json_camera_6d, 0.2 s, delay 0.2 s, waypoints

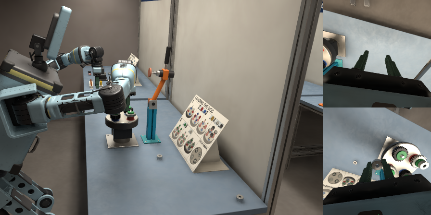R -189 1 1435, -6 95 32, -76 -25 60, 29. L -406 -139 1778, -5 95 32, -27 -32 91, 48. Base. Camera 719, 6 -95 -32
{"right": {"position": [-0.189, 0.001, 1.435], "rotation": [-0.650, 0.205, -0.732, -0.758, -0.246, 0.604], "gripper": 0.029}, "left": {"position": [-0.406, -0.139, 1.778], "rotation": [-0.962, 0.039, -0.271, -0.269, -0.320, 0.908], "gripper": 0.048}, "base": [0.000, 0.000, 0.000]}

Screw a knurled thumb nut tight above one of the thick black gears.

{"right": {"position": [-0.189, -0.025, 1.511], "rotation": [-0.546, 0.236, -0.804, -0.836, -0.217, 0.504], "gripper": 0.000}, "left": {"position": [-0.407, -0.138, 1.779], "rotation": [-0.962, 0.039, -0.271, -0.269, -0.319, 0.909], "gripper": 0.048}, "base": [0.000, 0.000, 0.000]}
